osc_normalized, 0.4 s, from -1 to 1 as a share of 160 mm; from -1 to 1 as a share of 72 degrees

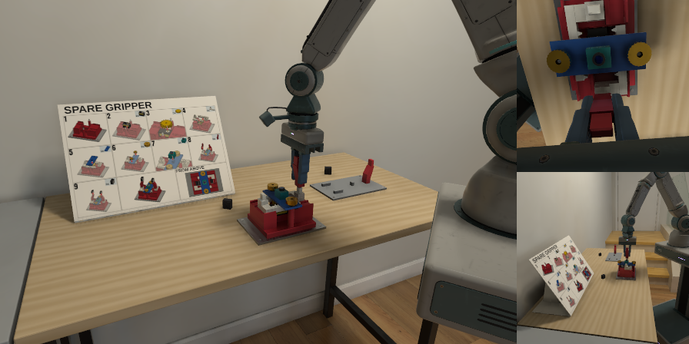R 465 -55 119, 1 0 -100, 81 -58 0, 19. Base. Camera 172 670 415, 46 -82 -34, -87 -49 1

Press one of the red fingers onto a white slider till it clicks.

[0.000, 0.002, -0.088, 0.000, 0.000, 0.000, 1.00, 0.000, 0.000, 0.000]
